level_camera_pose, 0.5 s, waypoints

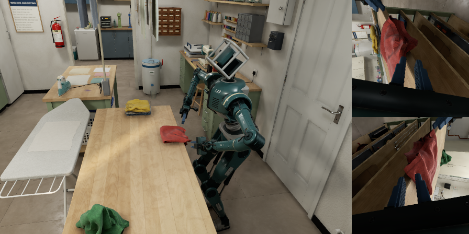R 79 885 1654, -18 43 -88, 11 -88 -46, 20. L 136 892 1345, -49 43 76, 5 88 -46, 18. Base. Camera 1790, 1 46 89, 100 -2 0
R520721663482543412511412454020 L534723586451543576505588454018 B500500500

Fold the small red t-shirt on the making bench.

R519723664482542411514412455020 L534725585451542577503588453018
